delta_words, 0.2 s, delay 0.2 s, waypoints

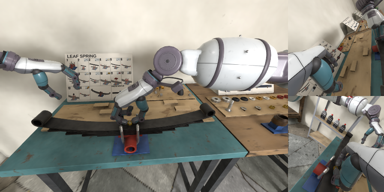R -55 299 304, -7 100 -1, -99 -7 -15, 3, tips 24 41 133, 27 74 135, 9 54 88. L -335 228 427, 19 97 18, -69 26 -68, 57, tips 21 -19 153, 30 -97 155, 6 -96 155. Base. Head -4 31. Camera 398, 0 52 86, 100 0 0

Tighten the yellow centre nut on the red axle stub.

R down 1 cw 19 close 3t501508497i501493497m500500498 L right 0 close 1t500500500i500499500m500500500 B500500500
